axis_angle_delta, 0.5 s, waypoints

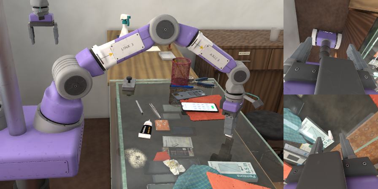R 38 -740 37, -4 -5 -100, 77 -64 0, 46. L 494 -1 239, 0 0 -100, 0 -100 0, 94. Camera -813 -292 627, 88 -11 -45, -11 -99 3

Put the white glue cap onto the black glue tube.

right position: -0.4 0.0 -0.8; rotation: 0.13 0.99 0.04 0.2; gripper: 4.3
left position: 0.0 0.0 0.0
